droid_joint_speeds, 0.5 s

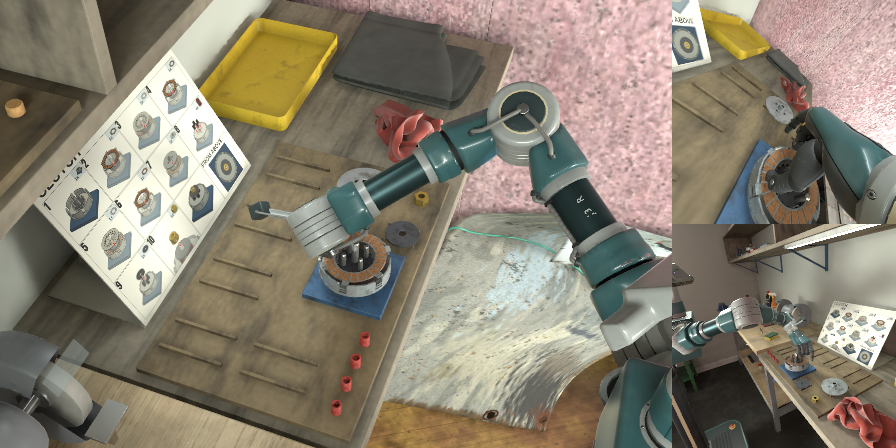R joints 118 43 -132 95 -108 100 -48, 561 -352 87, 2 -22 -98, 5 -97 22, 45, tips 17 6 121, 15 88 123, 6 44 74, -10 41 66, -22 39 60. Torso joints 625. Base. Camera 246 503 1084, 24 -64 -73, -94 -35 0

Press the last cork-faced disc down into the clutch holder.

[0.14, 0.07, 0.07, 0.11, 0.10, 0.08, -0.05, 0.55, -0.003, 0.001, 0.000, 0.000, 0.000, 0.000, 0.000, 0.000, 0.000, 0.000, 0.000, 0.000, 0.000, 0.000, 0.000, 0.000, 0.000, 0.000, 0.000]
